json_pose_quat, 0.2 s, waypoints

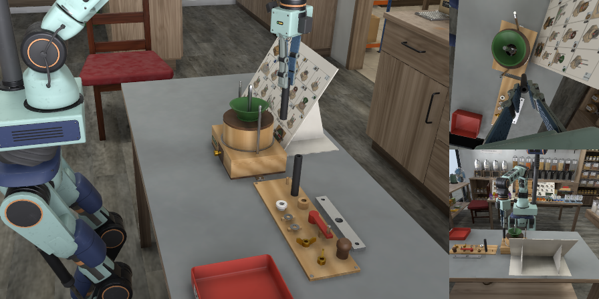R 620 -141 1070, 0 -1 -100, 84 54 0, 19. Base. Camera 146 -1240 1521, 24 84 -49, 97 -26 2
{"arm": {"position": [0.620, -0.141, 1.070], "rotation": [0.003, 0.479, 0.878, -0.001], "gripper": 0.019}, "base": [0.000, 0.000, 0.000]}

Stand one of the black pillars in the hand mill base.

{"arm": {"position": [0.594, -0.020, 1.141], "rotation": [-0.001, 0.549, 0.836, 0.000], "gripper": 0.000}}
